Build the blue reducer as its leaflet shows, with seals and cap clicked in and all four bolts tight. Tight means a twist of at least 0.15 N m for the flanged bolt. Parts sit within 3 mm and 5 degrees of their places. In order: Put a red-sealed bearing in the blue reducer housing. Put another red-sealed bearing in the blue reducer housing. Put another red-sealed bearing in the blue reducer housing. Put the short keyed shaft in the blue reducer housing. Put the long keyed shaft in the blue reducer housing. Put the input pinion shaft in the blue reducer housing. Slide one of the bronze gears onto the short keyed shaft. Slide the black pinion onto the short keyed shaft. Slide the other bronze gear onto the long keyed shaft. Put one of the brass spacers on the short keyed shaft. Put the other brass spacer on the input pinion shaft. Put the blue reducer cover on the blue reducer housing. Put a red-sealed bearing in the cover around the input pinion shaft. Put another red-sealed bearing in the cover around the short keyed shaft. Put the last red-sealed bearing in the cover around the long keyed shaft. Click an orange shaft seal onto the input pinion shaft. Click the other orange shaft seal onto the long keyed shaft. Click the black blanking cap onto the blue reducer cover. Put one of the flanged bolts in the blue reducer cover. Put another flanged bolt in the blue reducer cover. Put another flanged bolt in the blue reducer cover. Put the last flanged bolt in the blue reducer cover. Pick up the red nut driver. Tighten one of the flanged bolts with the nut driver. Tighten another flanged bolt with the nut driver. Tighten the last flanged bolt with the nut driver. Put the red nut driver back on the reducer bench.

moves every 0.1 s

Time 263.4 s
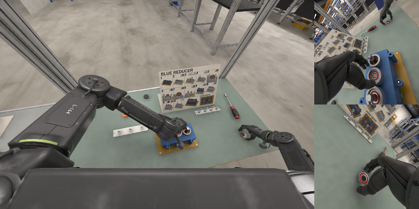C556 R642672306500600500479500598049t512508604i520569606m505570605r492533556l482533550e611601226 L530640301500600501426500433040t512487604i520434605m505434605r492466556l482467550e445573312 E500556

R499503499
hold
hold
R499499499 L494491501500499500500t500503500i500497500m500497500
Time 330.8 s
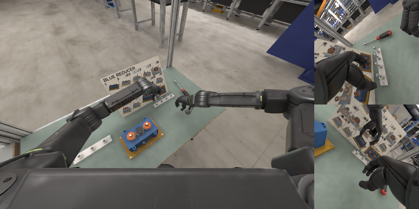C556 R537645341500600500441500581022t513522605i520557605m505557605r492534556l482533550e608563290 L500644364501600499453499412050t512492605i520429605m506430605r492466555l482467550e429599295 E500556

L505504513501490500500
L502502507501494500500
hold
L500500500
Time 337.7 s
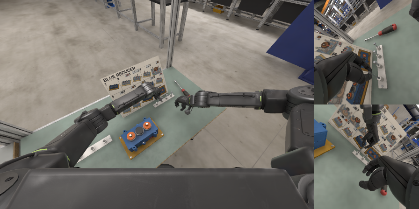C556 R537645341500600500441500581022t513522605i520557605m505557605r492534556l482533550e608563290 L501651366500600501459500409000t510468604i520454606m505462554r492466548l482466544e434601295 E500556

L499488498
Lt508487495i496516492r500499499l500499499
hold
Lt510487495m500500499r500499499
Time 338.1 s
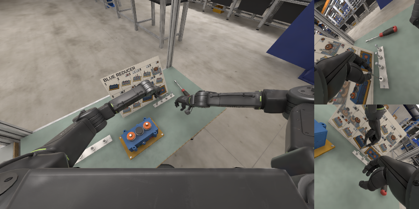C556 R537645341500600500441500581022t513522605i520557605m505557605r492534556l482533550e608563290 L501649366500600500459500409000t510469604i518454605m505462553r491465547l482465543e433601295 E500556

hold
L499498497t509484494i499515493
L495495489500501500500
L489490477500503500500
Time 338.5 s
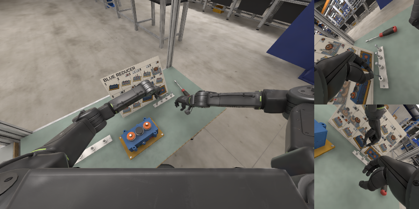C556 R537645341500600500441500581022t513522605i520557605m505557605r492534556l482533550e608563290 L500648365500600500459500409000t516470605i518453606m505462552r491464547l482465543e433601295 E500556

L482485463500506500500e463499488
L476480452499508500500
L473477444499510500500
L472476441499511500500
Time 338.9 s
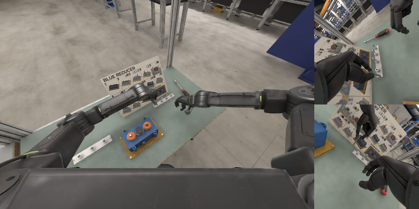C556 R537645341500600500441500581022t513522605i520557605m505557605r492534556l482533550e608563290 L494642352500600501452501412000t517471605i518453606m505462552r491464547l482465543e419600290 E500556

L472476440499511500500
L473477442499510500500
L476481447498509500500
L479486454498508500500
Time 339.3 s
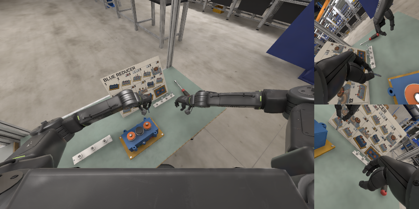C556 R537645341500600500441500581022t513522605i520557605m505557605r492534556l482533550e608563290 L485635334500600501442501418000t517471605i518453606m505462552r491464547l482465543e404598281 E500556

L485495467499506500500
L491503479499504500500
L496506489
hold
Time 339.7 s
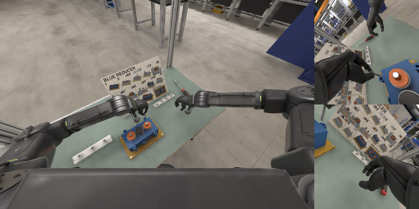C556 R537645341500600500441500581022t513522605i520557605m505557605r492534556l482533550e608563291 L482634326500600500438500422000t518471605i518453606m505462552r491464547l482465543e398596276 E500556

L499502498499501500500
hold
hold
hold
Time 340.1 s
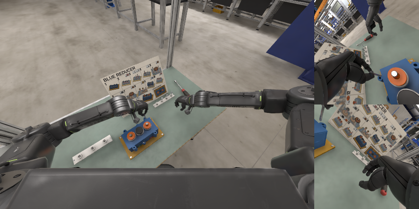C556 R537645341500600500441500581022t513522605i520557605m505557605r492534556l482533550e608563290 L481635325500600499437500422000t518471605i518453606m505462552r491464547l482465543e398596276 E500556

L500502499503500502500
L500504499506500504500
L500506499509500506500
L499506499509500506500
